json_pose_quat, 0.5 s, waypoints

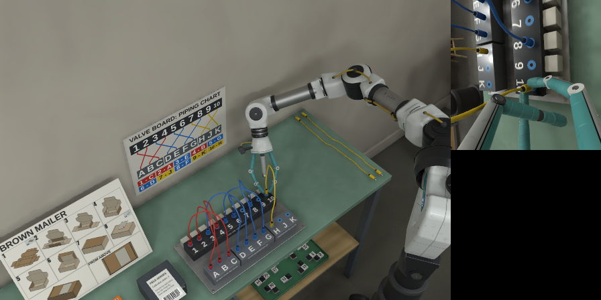R 527 -193 76, -28 48 -83, 25 -80 -55, 38, tips 0 54 154, 11 3 200, -11 3 200. Base. Camera 272 938 1565, 23 -63 -74, -95 -32 -2
{"arm": {"position": [0.527, -0.193, 0.076], "rotation": [0.274, -0.942, -0.164, 0.102], "gripper": 0.038, "thumb": [0.000, 0.054, 0.154], "index": [0.011, 0.003, 0.200], "middle": [-0.011, 0.003, 0.200]}, "base": [0.000, 0.000, 0.000]}

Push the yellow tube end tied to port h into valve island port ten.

{"arm": {"position": [0.527, -0.193, 0.075], "gripper": 0.039, "index": [-0.010, 0.007, 0.197], "middle": [0.009, 0.005, 0.196]}}
